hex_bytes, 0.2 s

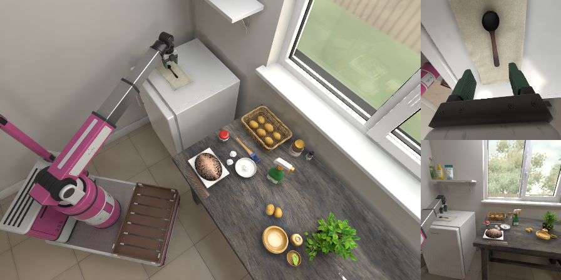R -260 1089 1204, -1 100 1, 81 0 59, 65. Camera 1200, 0 87 50, 100 0 0

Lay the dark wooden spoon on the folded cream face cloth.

8EE7596E97F37EC800424
